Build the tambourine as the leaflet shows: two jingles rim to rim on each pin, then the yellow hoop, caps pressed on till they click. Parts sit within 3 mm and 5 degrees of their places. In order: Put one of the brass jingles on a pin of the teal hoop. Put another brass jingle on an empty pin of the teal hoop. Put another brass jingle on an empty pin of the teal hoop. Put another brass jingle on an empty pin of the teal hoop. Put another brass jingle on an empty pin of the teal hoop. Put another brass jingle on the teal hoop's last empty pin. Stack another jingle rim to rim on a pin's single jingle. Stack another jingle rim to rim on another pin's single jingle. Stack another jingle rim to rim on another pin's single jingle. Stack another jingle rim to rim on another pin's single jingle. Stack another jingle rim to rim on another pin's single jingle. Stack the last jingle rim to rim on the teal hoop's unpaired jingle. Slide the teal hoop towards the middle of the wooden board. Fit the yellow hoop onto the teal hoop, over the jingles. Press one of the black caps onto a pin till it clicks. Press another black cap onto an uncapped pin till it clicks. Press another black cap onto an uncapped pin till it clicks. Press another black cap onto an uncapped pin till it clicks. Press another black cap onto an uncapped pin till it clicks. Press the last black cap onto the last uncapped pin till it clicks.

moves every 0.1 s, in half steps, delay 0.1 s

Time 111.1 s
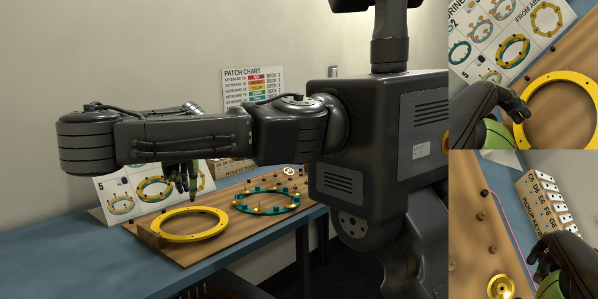C513 R558597591499598521403494524029t516516607i516577608m507543574r490540566l479539559e637537528 L471579465500600500552500414038t515479624i524427625m507427625r490460566l479461560e450527374

R500508500512464498500
R500510500514464498500
R502510498514466498500
R502510498512466496500
R502510500512466496500
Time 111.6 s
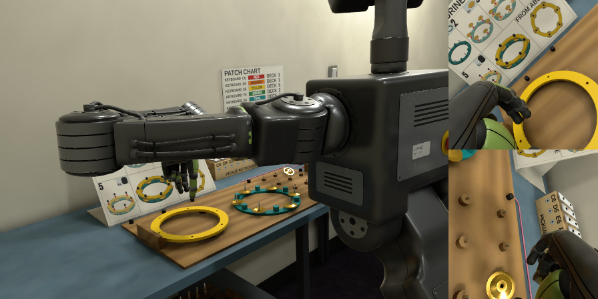C513 R557599592493595531400496491029t516516607i516577608m507543574r490540566l479539559e635543528 L471579465500600500552500414038t515479624i524427625m507427625r490460566l479461560e450527374

R502512500514466498500
R502510498514464498500e482508501
R504510497512464496500e476504502
R502508500512466496500
R502512500512466498500
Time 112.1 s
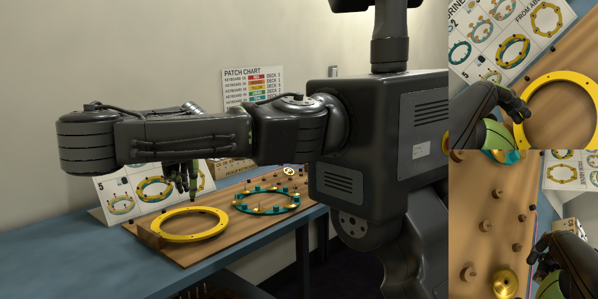C513 R557602592485591538408502460029t516516607i516577608m507543574r490540566l479539559e630546528 L471579465500600500552500414038t515479624i524427625m507427625r490460566l479461560e450527374

R502510498514466498500
R504506497510476498500
hold
hold
R504510499
